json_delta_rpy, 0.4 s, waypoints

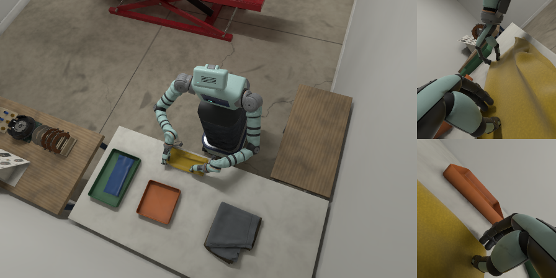R 572 -213 18, 33 -2 -95, 94 -8 33, 20, tips 13 25 104, 18 57 105, 3 57 105. L 561 -4 17, 12 -30 -95, -33 89 -32, 19, tips 12 -25 104, 18 -57 105, 4 -57 105. Base. Camera 826 362 1580, -30 -21 -93, -35 93 -10

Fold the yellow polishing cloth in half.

{"right": {"position": {"x": -17.7, "y": 0.2, "z": -1.2}, "rotation": {"roll": 0.0, "pitch": 0.0, "yaw": 0.8}, "grip": 0.31, "thumb": {"thumb_x": -1.1, "thumb_y": -5.0, "thumb_z": 1.0}, "index": {"index_x": 0.0, "index_y": -0.9, "index_z": -0.5}, "middle": {"middle_x": 0.0, "middle_y": -0.4, "middle_z": -0.5}}, "left": {"position": {"x": -17.7, "y": 0.1, "z": -1.3}, "rotation": {"roll": -0.1, "pitch": 0.3, "yaw": 0.3}, "grip": 0.31, "thumb": {"thumb_x": 2.5, "thumb_y": 6.1, "thumb_z": 1.1}, "index": {"index_x": 0.0, "index_y": 0.1, "index_z": 0.0}, "middle": {"middle_x": 0.0, "middle_y": 0.1, "middle_z": 0.1}}, "base": {"forward": -0.1, "left": -0.1, "turn_left": 0.0}}
